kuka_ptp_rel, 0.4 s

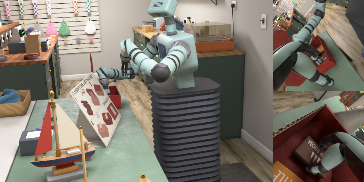R joints 46 24 -34 92 93 -93 -13, 484 -23 18, 0 0 -100, 1 100 0, 50, tips 12 8 105, 18 70 105, 3 70 105. L joints 54 68 -26 132 126 -89 14, 381 143 224, 0 0 -100, -12 99 0, 70, tips 13 2 105, 18 -80 106, 4 -80 105. Torso joints 232. Base. Camera 664 2086 664, -16 -95 -26, -98 18 -4

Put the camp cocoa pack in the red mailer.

R: PTP_REL {A1 0.01, A2 0.18, A3 -0.05, A4 0.44, A5 0.12, A6 -0.11, A7 0.39}
R: GRIP(37.4)
R: SET_thumb({thumb_x -1.2, thumb_y -30.1, thumb_z 5.9})
R: SET_index({index_x 0.4, index_y 18.0, index_z 2.0})
R: SET_middle({middle_x -1.0, middle_y 12.2, middle_z 1.8})
L: PTP_REL {A1 0.05, A2 -0.01, A3 -0.01, A4 -0.02, A5 0.02, A6 -0.02, A7 0.03}
L: GRIP(70.0)
